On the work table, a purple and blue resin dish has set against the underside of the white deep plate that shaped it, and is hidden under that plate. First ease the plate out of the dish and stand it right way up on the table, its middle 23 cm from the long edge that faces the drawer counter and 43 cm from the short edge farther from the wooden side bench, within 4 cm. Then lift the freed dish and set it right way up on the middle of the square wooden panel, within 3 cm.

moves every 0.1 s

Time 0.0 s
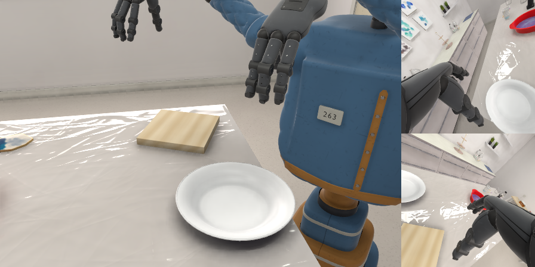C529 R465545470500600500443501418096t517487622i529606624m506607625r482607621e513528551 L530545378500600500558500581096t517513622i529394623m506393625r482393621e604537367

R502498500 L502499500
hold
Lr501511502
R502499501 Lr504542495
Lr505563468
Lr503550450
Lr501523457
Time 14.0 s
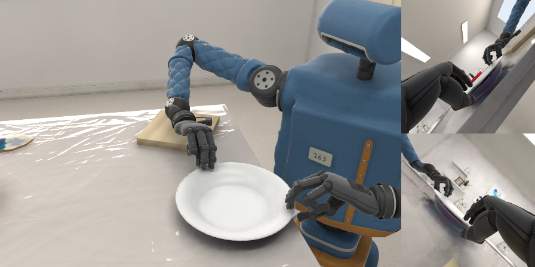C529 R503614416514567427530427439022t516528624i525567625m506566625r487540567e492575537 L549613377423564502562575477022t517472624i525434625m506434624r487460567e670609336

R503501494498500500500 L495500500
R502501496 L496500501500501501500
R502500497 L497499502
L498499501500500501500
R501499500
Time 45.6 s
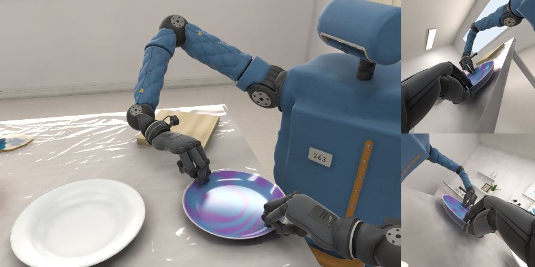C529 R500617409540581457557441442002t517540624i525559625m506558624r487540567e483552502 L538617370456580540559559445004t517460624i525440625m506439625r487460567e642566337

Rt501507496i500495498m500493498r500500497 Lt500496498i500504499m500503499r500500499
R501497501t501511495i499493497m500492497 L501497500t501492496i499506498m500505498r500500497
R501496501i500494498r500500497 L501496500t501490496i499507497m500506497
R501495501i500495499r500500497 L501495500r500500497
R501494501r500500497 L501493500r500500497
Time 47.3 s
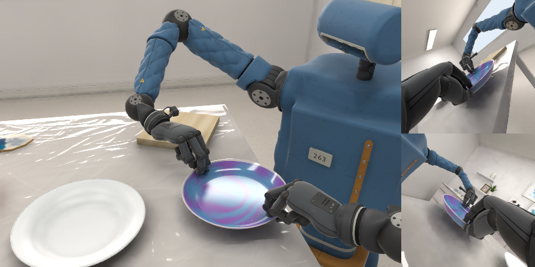C529 R499610409540581457557441442000t517541623i524556624m506556624r487542557e485549503 L537610370456580540559559445000t517457622i525442624m506441624r486458556e643562338

R500496502 L501497502
R500496505 L500496503
R500495507t502510497r500501499 L500495505499501500500
R499495508500501500500 L499494506
R498494509 L498494507
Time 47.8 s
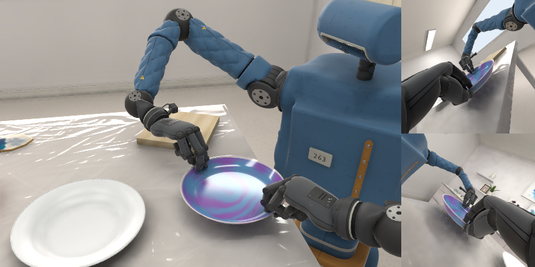C529 R499609411540581457556441442000t517541623i524557624m506556624r486543556e486548506 L536609372457581540558559444000t517457622i525442624m506441624r486458556e641561339

R497493511 L498494509
R497492513500501500500 L498493511501501500500
R497493514 L497493512
R496494515 L496493512500501500500
R496495516501501500500 L495495513
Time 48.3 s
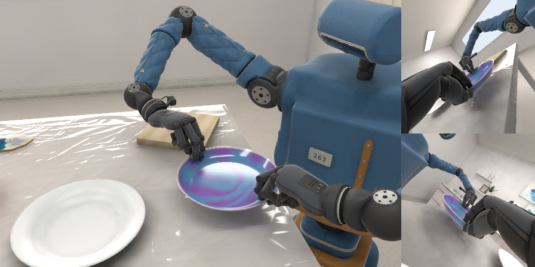C529 R497606418540581456555441441000t517541623i524557625m506556624r486543556e489548512 L534606378458581541557559443000t517457622i525442624m506441624r486458556e639559340

R497495518e508495509 L494496514500501500500
R497496519500501501500e508495510 L494498515500501500500
R496497519500502501500 L493499515500501500500
R495498520 L493499517500502501500
R495498521500501500500 L493499518
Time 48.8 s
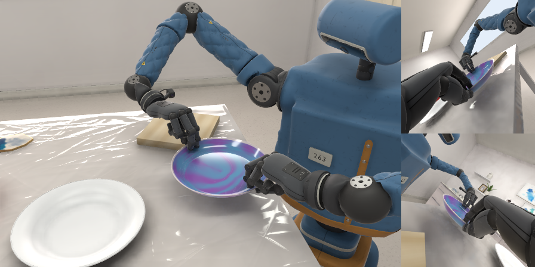C529 R494605428538581455554441440000t517541623i524557625m506556624r486543556e494546519 L529605387459581542556559442000t517457622i525442624m506441624r486458556e633559342

R496498521500501500500 L494499520500501500500
R497498522501501500500 L495499521500501500500
R496498522501502500500 L494499522500502500500
R494498522 L494499522
R493499523500501500500 L493499521500501500500
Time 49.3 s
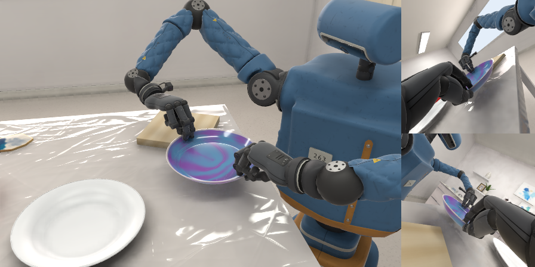C529 R490605440537581454552441438000t517541623i524556624m506556624r486543556e499544526 L525606399460581543554559440000t517457622i525442624m506441624r486458556e626559344

R493500524500502501500 L492499521500502500500
R493499524 L491498520
R493498524501501500500t501509497m500493497 L491497520500501501500
R493498525501502500500 L491497521500502501500
R493497526 L492498522
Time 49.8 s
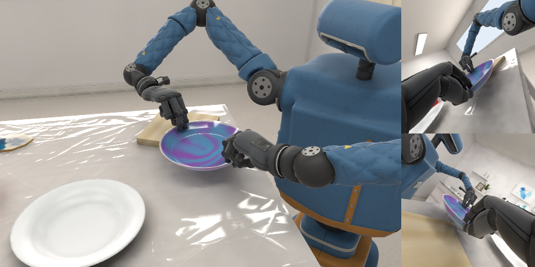C529 R486605453535581453550441436000t517541623i524557624m506556624r486543556e504543530 L520606411461581545552559438000t517457622i525442624m506441624r486458556e617559348

R493497526500501500500 L493498522500501500500
R493498526500502500500 L492498521500501500500
R494499525 L491498520500502500500
R494499524501501500500 L491498520
R494499523501502500500 L491498519500501501500
